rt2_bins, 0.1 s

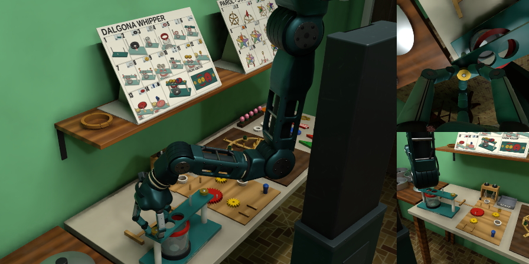R 239 310 940, 0 0 -100, -70 -72 0, 22, tips 0 -17 152, 18 10 152, -17 10 152. Base. Camera -524 797 1698, 68 -57 -45, -64 -77 0

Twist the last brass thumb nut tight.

0 128 128 128 128 128 113 244 128 128 128 128 128 128 128 128 128 128 128 128
